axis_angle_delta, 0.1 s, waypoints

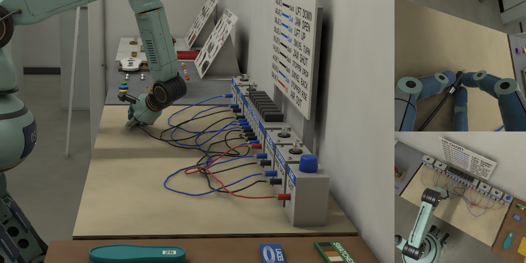R 334 245 799, -45 70 -56, 58 70 41, 11, tips 0 -15 146, 10 6 145, -13 8 146. Base. Camera 401 -1763 1344, 7 96 -28, 100 -6 2

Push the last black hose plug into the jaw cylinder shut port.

position: 0.0 0.0 0.6; rotation: -0.26 -0.41 -0.87 0.8; gripper: 0.8; thumb: 0.0 0.2 -0.1; index: 0.0 0.0 0.0; middle: 0.2 -0.4 -0.2
base: 0.0 -0.1 0.0
